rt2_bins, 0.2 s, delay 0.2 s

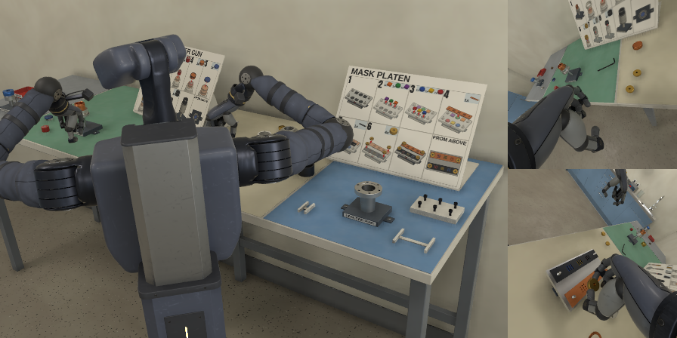R 529 -162 91, 0 0 -100, 32 95 0, 10, tips 17 29 107, 18 63 108, 6 45 63, -10 43 56, -22 42 51. L 600 271 121, 0 0 -100, -98 17 0, 26, tips 16 -18 107, 16 -76 108, 6 -43 74, -10 -40 66, -21 -39 59. Base. Camera -1040 -32 785, 88 -13 -45, -17 -98 -5

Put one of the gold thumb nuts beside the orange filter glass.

0 125 125 122 128 127 135 255 128 128 128 128 128 128 128 128 128 128 128 128 128 128 128 128 128 128 128 128 128 184 128 128 128 128 128 128 128 128 128 128 128 128 128 128 128 128 128 128
